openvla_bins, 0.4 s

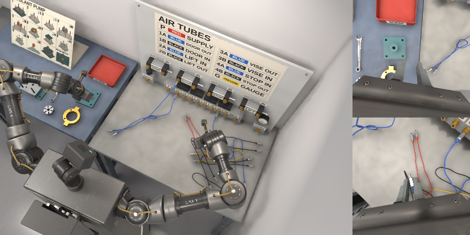R 114 115 1690, -23 8 97, 89 -39 24, 12. L -442 -109 1695, 15 16 98, 82 53 -22, 28. Base. Camera 1692, 5 -44 -90

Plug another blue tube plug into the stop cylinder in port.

168 70 113 124 169 208 1 128 128 128 128 128 128 65 128 128 128
